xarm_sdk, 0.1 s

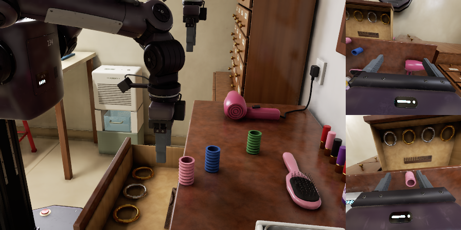R 528 -240 861, 0 0 -100, 0 100 0, 70. L 555 152 1032, 0 0 -100, 0 100 0, 110. Camera 623 -855 1195, -11 92 -38, 99 13 1
right.set_servo_cartesian([527.8, -240.1, 861.3, 179.9, -0.2, -180.0])
right.set_gripper_position(541)
left.set_servo_cartesian([555.4, 152.1, 1032.4, 179.9, -0.1, 180.0])
left.set_gripper_position(850)

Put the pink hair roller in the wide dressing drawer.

right.set_servo_cartesian([549.7, -227.7, 860.2, 179.8, 0.2, -180.0])
left.set_servo_cartesian([556.5, 152.2, 1032.1, 180.0, 0.0, 180.0])
